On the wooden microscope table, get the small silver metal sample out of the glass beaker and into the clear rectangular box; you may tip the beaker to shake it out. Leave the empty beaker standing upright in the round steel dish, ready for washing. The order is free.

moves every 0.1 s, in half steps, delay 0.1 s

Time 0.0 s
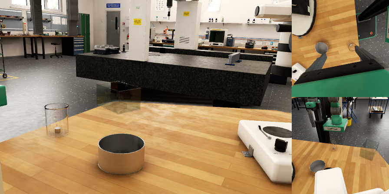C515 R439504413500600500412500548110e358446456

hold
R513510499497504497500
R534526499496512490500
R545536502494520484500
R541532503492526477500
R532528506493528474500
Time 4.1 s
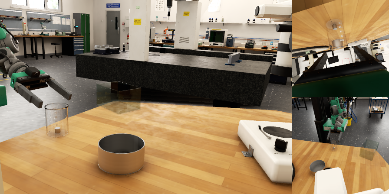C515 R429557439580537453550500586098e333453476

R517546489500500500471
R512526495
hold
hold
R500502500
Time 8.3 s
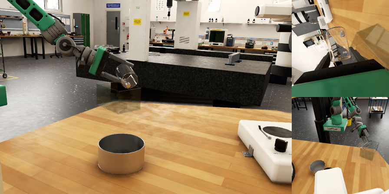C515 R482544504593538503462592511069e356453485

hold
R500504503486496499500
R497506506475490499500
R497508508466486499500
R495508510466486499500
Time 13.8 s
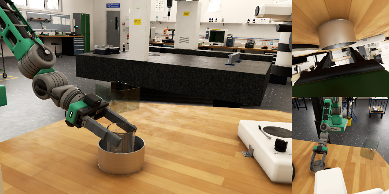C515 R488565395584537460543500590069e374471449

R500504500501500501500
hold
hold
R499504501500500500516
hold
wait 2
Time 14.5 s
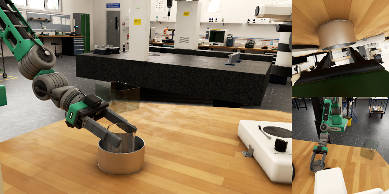C515 R489565394584537460543500590069e375471449

hold
hold
R500494500500500500525
R493476504
R486454508
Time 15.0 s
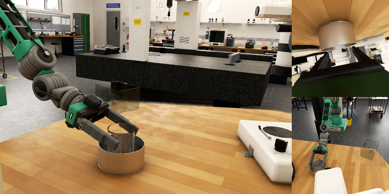C515 R488565395584537460543500590094e375471449

R475434515
R468426519
R460424521
R455430522
R458438520
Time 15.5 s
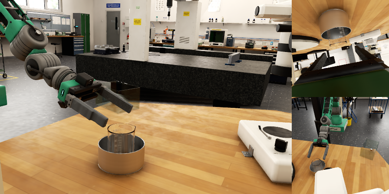C515 R482549398584537460543500590110e364459454

R463450515
R476470509
hold
hold
hold
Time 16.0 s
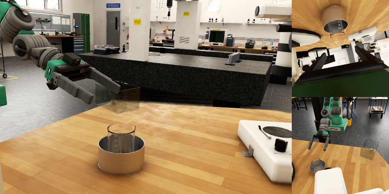C515 R474539402584537460543500590110e354452459

hold
hold
hold
hold
hold
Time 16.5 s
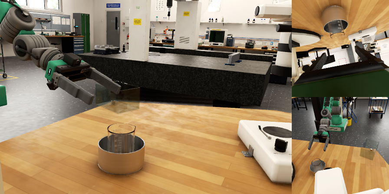C515 R474539402584537460543500590110e354452459

hold
hold
hold
hold
hold
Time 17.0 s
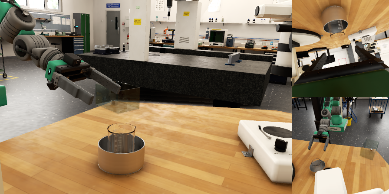C515 R474539402584537460543500590110e354452459

done
